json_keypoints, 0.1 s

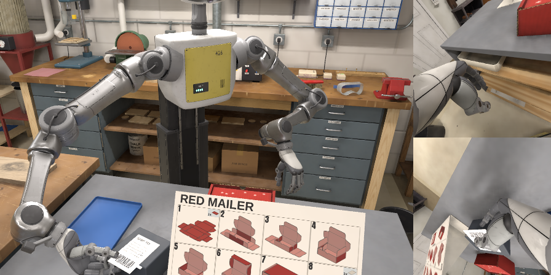R 581 -590 914, 61 79 0, 0 0 -100, 17, tips 15 28 134, 16 74 136, 7 47 80, -11 43 71. L 462 127 806, -9 -18 -98, -99 -8 10, 39, tips 14 -23 134, 24 -78 136, 6 -78 135, -11 -79 132. Base. Camera 1245 -740 1568, -76 49 -43, 54 84 -1
{"right": {"points": [508.1, -685.7, 913.6, 580.9, -590.3, 932.0, 581.0, -590.4, 895.2], "thumb": [14.8, 27.8, 133.9], "index": [16.3, 74.3, 135.6], "middle": [6.7, 47.4, 80.0], "ring": [-10.7, 43.5, 71.1]}, "left": {"points": [471.8, 148.7, 924.0, 432.3, 125.2, 809.3, 490.9, 129.8, 803.4], "thumb": [14.0, -22.7, 134.0], "index": [24.4, -77.9, 135.5], "middle": [6.3, -77.9, 135.0], "ring": [-11.5, -79.2, 131.6]}, "base": [0.0, 0.0, 0.000]}

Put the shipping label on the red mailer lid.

{"right": {"points": [512.7, -678.5, 913.1, 585.5, -583.1, 931.4, 585.5, -583.1, 894.5], "thumb": [14.7, 28.0, 133.9], "index": [16.2, 74.0, 135.6], "middle": [6.7, 47.4, 80.1], "ring": [-10.7, 43.5, 71.5]}, "left": {"points": [471.9, 149.0, 923.7, 432.5, 125.2, 809.0, 491.0, 129.8, 803.1], "thumb": [13.5, -23.4, 133.6], "index": [24.4, -78.1, 135.6], "middle": [6.4, -78.0, 135.0], "ring": [-11.4, -79.1, 131.6]}, "base": [0.0, -0.1, 0.000]}
